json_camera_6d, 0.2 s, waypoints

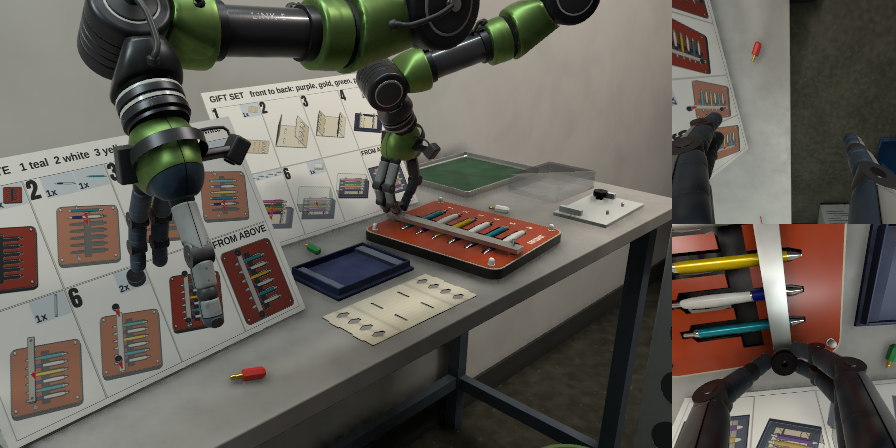R 115 -37 1241, -5 96 29, -70 17 -70, 18, tips 0 -20 145, 12 14 146, -12 17 147. L -149 53 619, 1 94 34, 58 28 -77, 126, tips 0 75 145, 12 -74 147, -12 -74 147. Base. Camera 449, -1 -94 -34
{"right": {"position": [0.115, -0.037, 1.241], "rotation": [0.715, 0.238, -0.657, -0.697, 0.169, -0.697], "gripper": 0.018, "thumb": [0.000, -0.020, 0.145], "index": [0.012, 0.014, 0.146], "middle": [-0.012, 0.017, 0.147]}, "left": {"position": [-0.149, 0.053, 0.619], "rotation": [0.816, -0.205, 0.541, 0.578, 0.276, -0.768], "gripper": 0.126, "thumb": [0.000, 0.075, 0.145], "index": [0.012, -0.074, 0.147], "middle": [-0.012, -0.074, 0.147]}, "base": [0.000, 0.000, 0.000]}

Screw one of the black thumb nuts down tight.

{"right": {"position": [0.115, -0.039, 1.241], "rotation": [0.262, 0.325, -0.909, -0.962, 0.013, -0.273], "gripper": 0.003, "thumb": [0.000, -0.012, 0.143], "index": [0.012, 0.009, 0.144], "middle": [-0.012, 0.009, 0.144]}, "left": {"position": [-0.149, 0.053, 0.619], "rotation": [0.816, -0.205, 0.541, 0.578, 0.276, -0.768], "gripper": 0.126, "thumb": [0.000, 0.075, 0.145], "index": [0.012, -0.074, 0.147], "middle": [-0.012, -0.074, 0.147]}, "base": [0.000, 0.000, 0.000]}
